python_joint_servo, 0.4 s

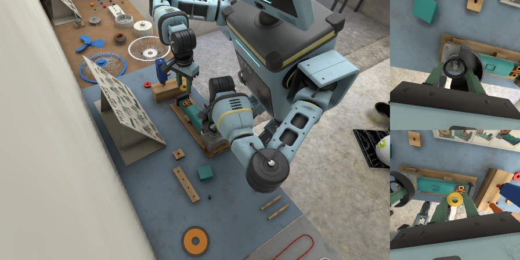R joints 121 28 -87 120 98 -92 62, 381 -73 204, 0 0 -100, 50 -86 0, 36. L joints 106 36 -86 136 -95 94 -72, 321 114 133, -1 0 -100, 14 -99 0, 53. Torso joints 426. Base. Camera 633 588 861, -25 -54 -81, -92 39 3
right.servo_j([2.112, 0.484, -1.520, 2.091, 1.712, -1.611, 1.084])
right.gripper.move(0.036)
left.servo_j([1.856, 0.622, -1.497, 2.366, -1.655, 1.644, -1.262])
left.gripper.move(0.053)
torso.move(0.426)
base.move(0.000, 0.000, 0.000)

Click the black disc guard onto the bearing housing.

right.gripper.move(0.026)
left.servo_j([1.825, 0.623, -1.524, 2.361, -1.706, 1.627, -1.269])
left.gripper.move(0.044)
